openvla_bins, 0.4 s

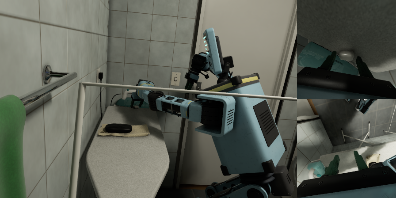R 248 -50 1366, -34 91 23, 6 26 -96, 46. L -96 51 1619, -28 73 62, -88 6 -47, 62. Camera 1374, 9 -96 -25

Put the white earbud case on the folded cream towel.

128 128 128 128 128 128 106 128 130 129 128 128 128 144
